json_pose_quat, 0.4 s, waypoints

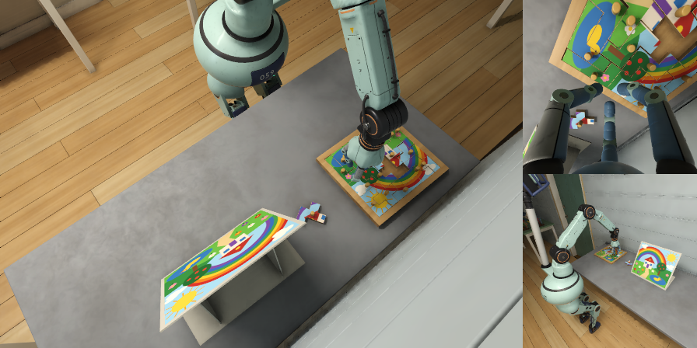R 518 -62 83, 1 1 -100, 100 8 1, 26, tips 0 -21 147, 18 11 147, -18 10 147. Base. Camera 679 -517 932, -34 25 -91, 63 78 -2
{"arm": {"position": [0.518, -0.062, 0.083], "rotation": [0.000, 0.680, 0.733, 0.006], "gripper": 0.026, "thumb": [0.000, -0.021, 0.147], "index": [0.018, 0.011, 0.147], "middle": [-0.018, 0.010, 0.147]}, "base": [0.000, 0.000, 0.000]}

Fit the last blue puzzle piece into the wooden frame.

{"arm": {"position": [0.527, -0.224, 0.068], "rotation": [-0.001, 0.707, 0.707, 0.001]}}
